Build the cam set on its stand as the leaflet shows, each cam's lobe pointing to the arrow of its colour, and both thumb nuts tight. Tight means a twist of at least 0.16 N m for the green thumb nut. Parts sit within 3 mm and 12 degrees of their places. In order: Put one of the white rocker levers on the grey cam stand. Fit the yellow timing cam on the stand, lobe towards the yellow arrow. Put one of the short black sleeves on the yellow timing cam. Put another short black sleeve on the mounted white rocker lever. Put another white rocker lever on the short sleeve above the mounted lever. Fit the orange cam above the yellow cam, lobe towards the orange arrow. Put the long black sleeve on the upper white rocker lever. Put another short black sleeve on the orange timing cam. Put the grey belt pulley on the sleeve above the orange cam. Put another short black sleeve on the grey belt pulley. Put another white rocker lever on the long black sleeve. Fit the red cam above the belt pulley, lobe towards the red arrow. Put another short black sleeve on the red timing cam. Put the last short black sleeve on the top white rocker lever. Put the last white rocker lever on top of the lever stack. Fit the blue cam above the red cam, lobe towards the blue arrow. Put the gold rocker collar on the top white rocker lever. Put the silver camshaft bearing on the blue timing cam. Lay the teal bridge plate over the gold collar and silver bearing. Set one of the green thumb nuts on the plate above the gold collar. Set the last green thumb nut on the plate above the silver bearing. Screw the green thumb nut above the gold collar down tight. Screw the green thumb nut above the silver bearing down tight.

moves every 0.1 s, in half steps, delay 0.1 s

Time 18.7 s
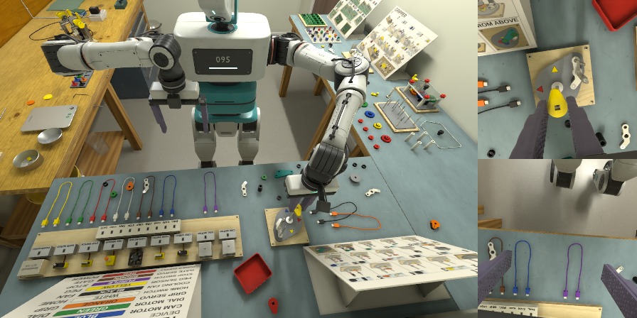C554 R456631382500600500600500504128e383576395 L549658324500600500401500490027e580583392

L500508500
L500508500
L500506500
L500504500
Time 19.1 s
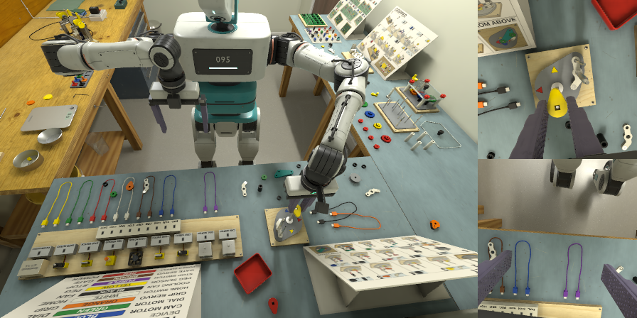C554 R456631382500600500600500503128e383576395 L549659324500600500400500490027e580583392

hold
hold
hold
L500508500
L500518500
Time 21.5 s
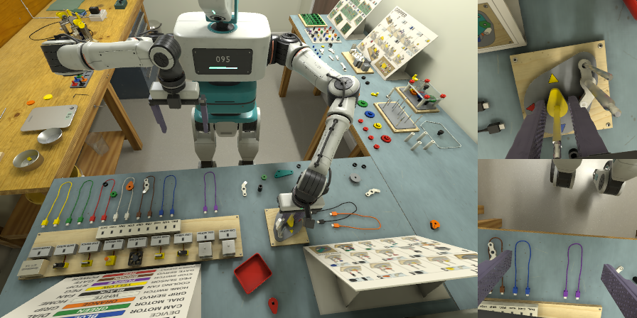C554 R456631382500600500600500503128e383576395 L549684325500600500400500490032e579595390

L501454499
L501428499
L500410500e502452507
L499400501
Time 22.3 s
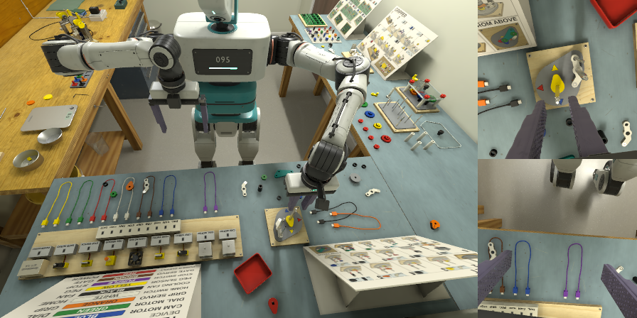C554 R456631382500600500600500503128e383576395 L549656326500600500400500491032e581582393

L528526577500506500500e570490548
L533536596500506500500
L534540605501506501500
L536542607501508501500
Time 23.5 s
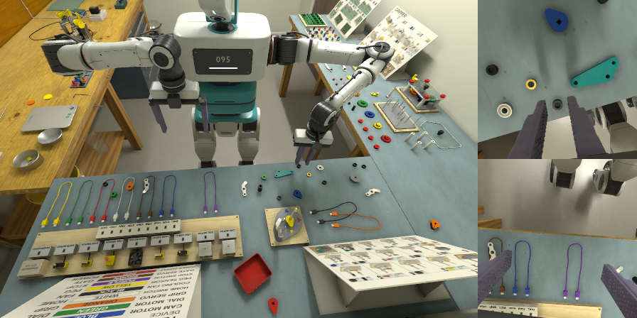C554 R456631382500600500600500504128e383576395 L568680386500600500400500506029e619593437

L501528504
hold
hold
hold
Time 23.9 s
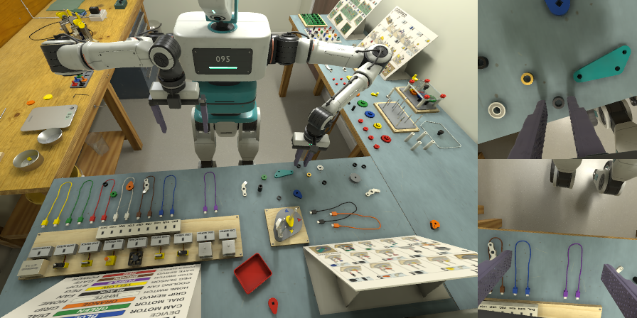C554 R456631382500600500600500503128e383576395 L569687388500600500400500506029e620595438

hold
L500500497
hold
hold
hold
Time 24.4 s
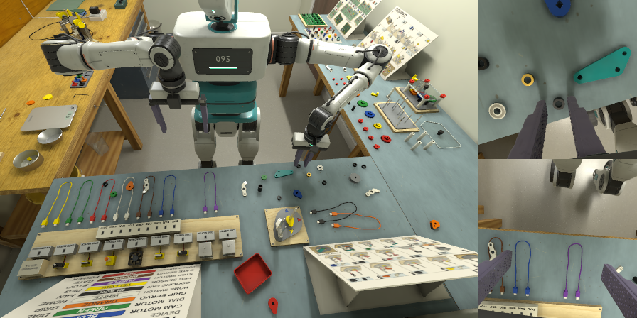C554 R456631382500600500600500503128e383576395 L569687388500600500400500506029e620595438

L499508501
L496514501
L499518501
L500518500
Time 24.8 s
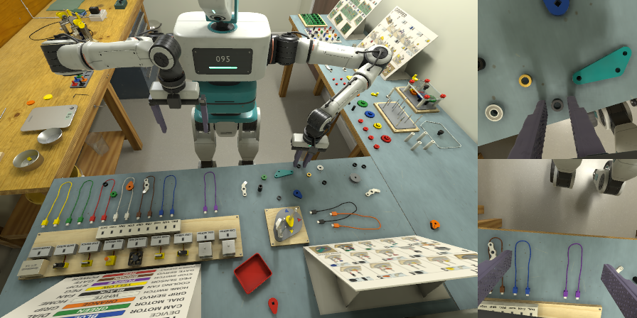C554 R456631382500600500600500504128e383576395 L569689388500600500400500506029e620596437

L500510500
hold
hold
L500500500500500500470
hold
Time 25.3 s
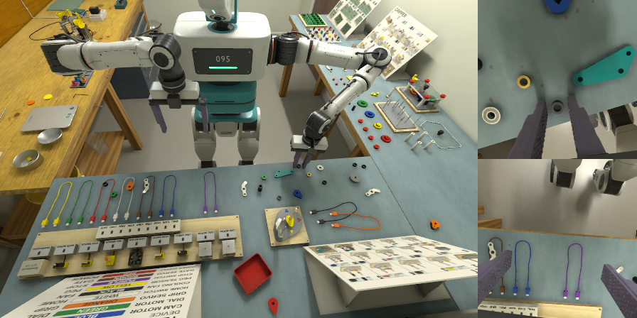C554 R456631382500600500600500504128e383576395 L569691388500600500400500506029e619596436

hold
hold
hold
hold
R494504497500508500460 L500488500
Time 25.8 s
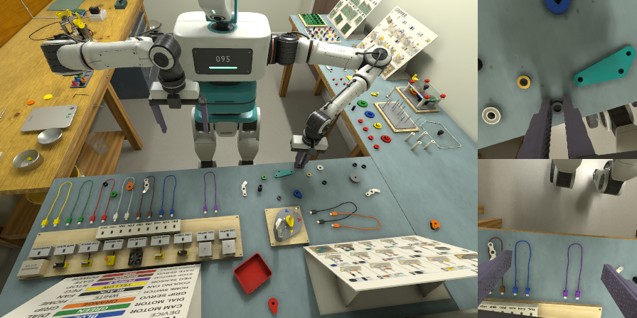C554 R456631382500600500600500504128e383576395 L569691388500600500400500506017e619596436

R487510496500520500460 L499472499
R474520492500536500460 L494452486
R463528487500552500460 L491440466501502499500
R454536484500566500460 L479440435
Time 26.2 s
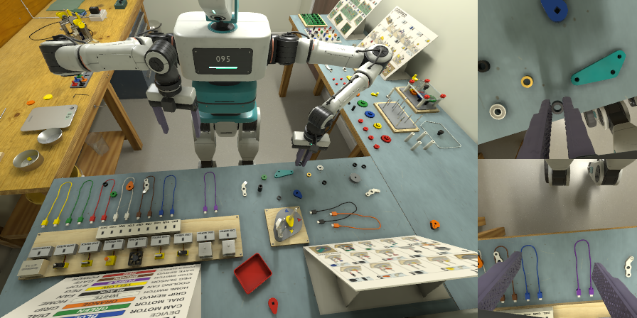C554 R452634380500600500598500483091e380577397 L568683386500600500400500507017e620595437

R447540483500574500460 L470446413501504499500
R446540481500576500460 L467448399500504500500
R447538483500576500460e465514533 L466448397499504501500e449468423
R449540484500576500477 L467448399499504501500e444466429
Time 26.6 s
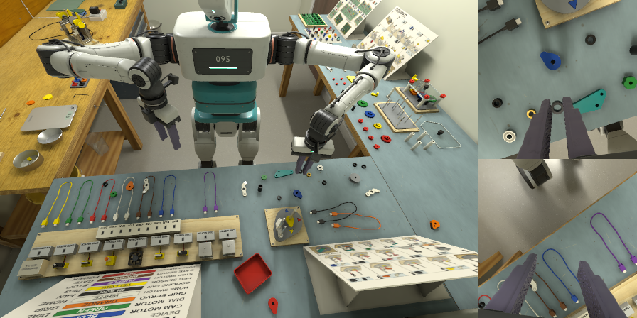C554 R440643376500600500574500432049e371582402 L562671366500600501400500509017e613589422

R447540483500576500500 L467448396497504500500
R446540481500578500500 L467448396499504499500
R446540481499578501500 L467450399499504499500
R447540483499576501500 L469452403497504500500
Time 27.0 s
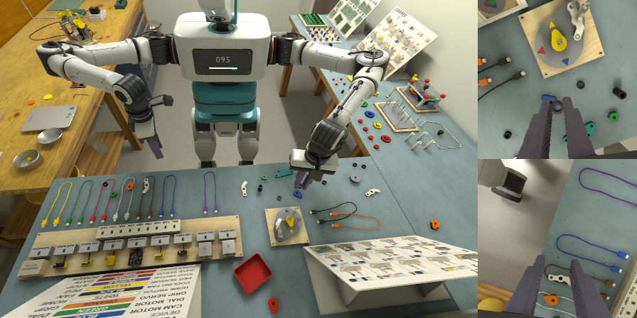C554 R429652372500600501522500403036e364586409 L555659343500600501401500513017e599583406

R449538481500576500500e479514527 L473460413
R447540483500576500500e482510527 L480486434499502499500
R447540483499576501500 L488512455499502499500
R449540484500576500500 L495528476e480510486
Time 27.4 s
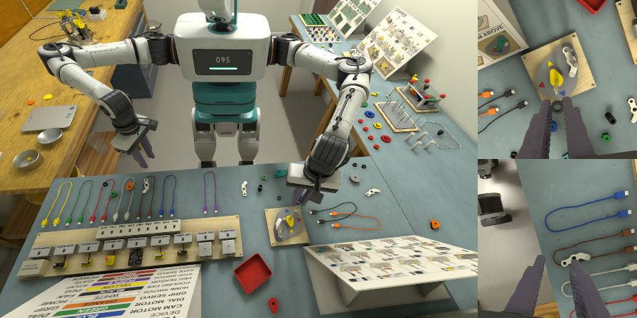C554 R417661368500600500464500407036e359590415 L549653326500600501401500515017e582583394

R449538481500576500500 L500528492
R447538483499576501500 L501518499
R447540483499576501500
R447540483500576500500
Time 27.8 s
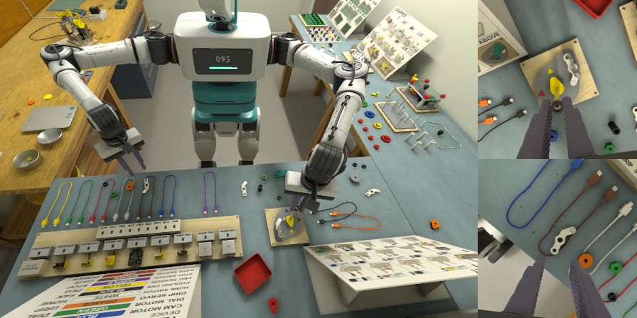C554 R405670364500600500418500443036e356593420 L549658324500600500401500515017e580585392

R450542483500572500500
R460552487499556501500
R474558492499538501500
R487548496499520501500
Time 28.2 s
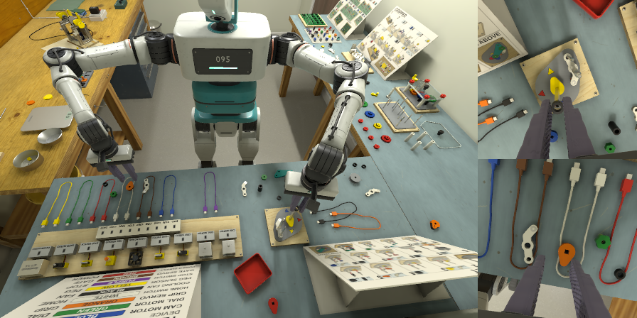C554 R396681361500600501401500488036e355597422 L549658324500600500401500515017e580585392

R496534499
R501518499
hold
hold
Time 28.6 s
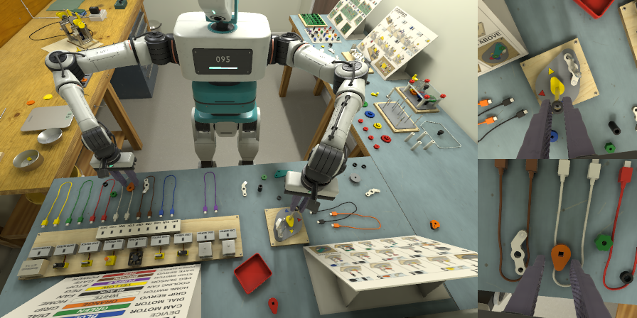C554 R395687360500600500400500493036e356599421 L549658324500600500401500515017e580585392

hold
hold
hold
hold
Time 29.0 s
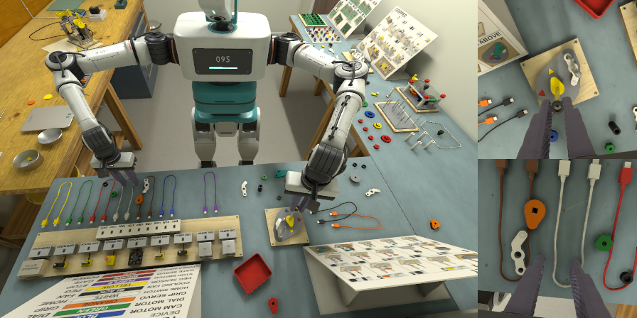C554 R395687360500600500400500493036e356599421 L549658324500600500401500515017e580585392

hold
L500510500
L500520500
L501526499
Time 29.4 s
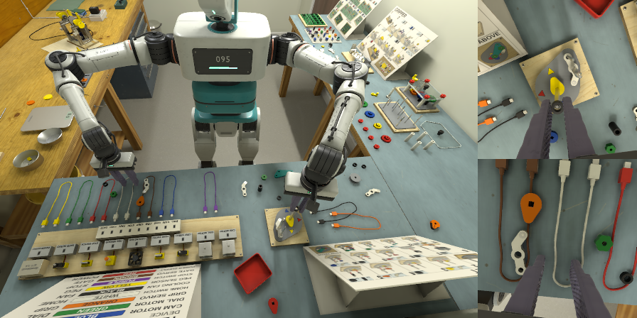C554 R395687360500600500400500493036e356599421 L549659324501600501401500515017e580585392

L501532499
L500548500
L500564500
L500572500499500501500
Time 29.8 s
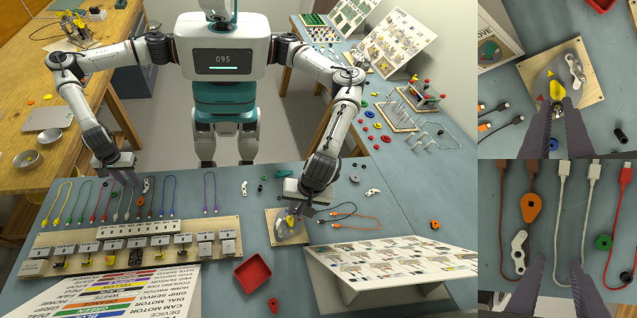C554 R395687360500600500400500493036e356599421 L549668324501600501401501515017e580589391

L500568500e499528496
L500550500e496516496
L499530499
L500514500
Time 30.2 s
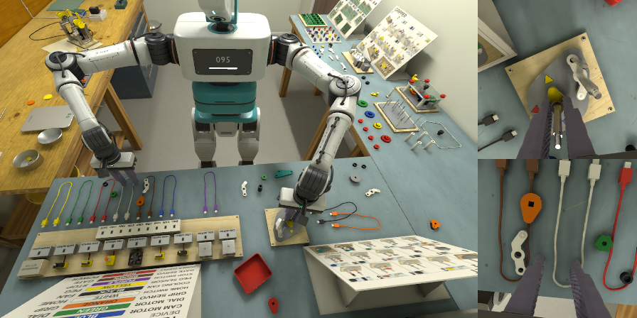C554 R395687360500600500400500493036e356599421 L549681324500600500401500515017e579595390

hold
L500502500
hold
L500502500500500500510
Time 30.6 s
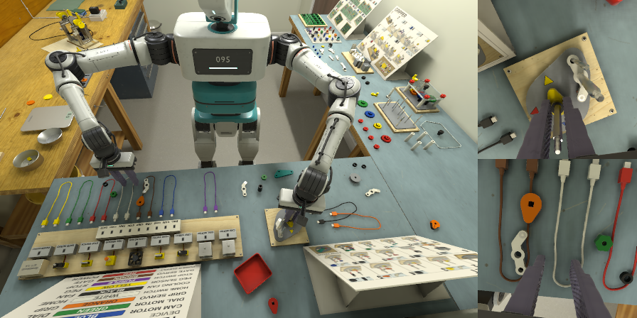C554 R395687360500600500400500493036e356599421 L549682324500600500401500515017e579596390

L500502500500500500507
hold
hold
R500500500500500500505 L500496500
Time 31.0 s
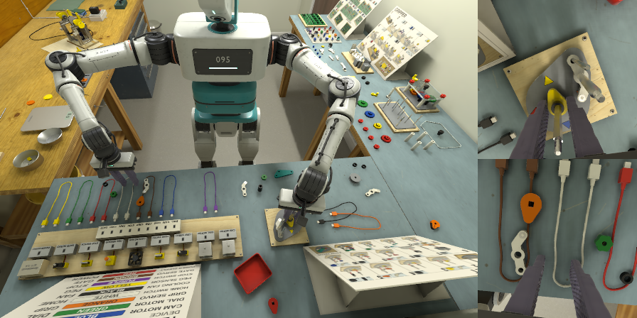C554 R395687360500600500400500493036e356599421 L549682324500600500401500515027e579596390

R506496491500502500500 L500484500
R514492480 L500468500
R526484464500504500500e521490464 L499442499
R537478450500506500500e532486447 L499416499
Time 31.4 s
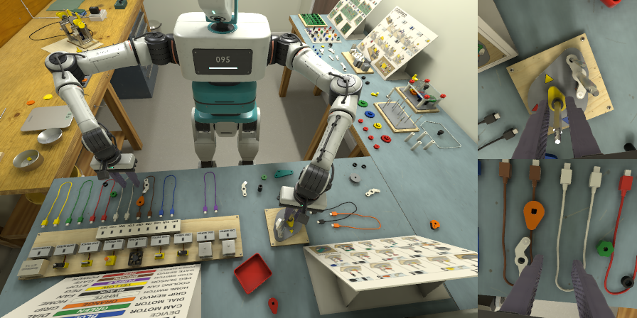C554 R397686357500600500400500494041e357599419 L549677324500600500401500515024e580595391

R544474440500506500500e539490440 L500404500
R544478440500506500500e541492443 L503408503501500499506e500472503
R534502453500504500500 L512436511e510472513
R522522468499502499500 L527468524e529476522
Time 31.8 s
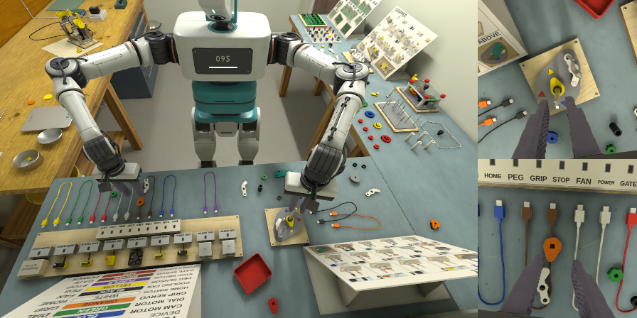C554 R406681345500600501400500499041e365596407 L549657325500600500401500515024e581586392

R511528486499502499500 L549490544501498501500e557488536
R504524496 L568510565501496501500e580496555
R500514500 L581520575500494500500
R500504500 L584520581500494500500
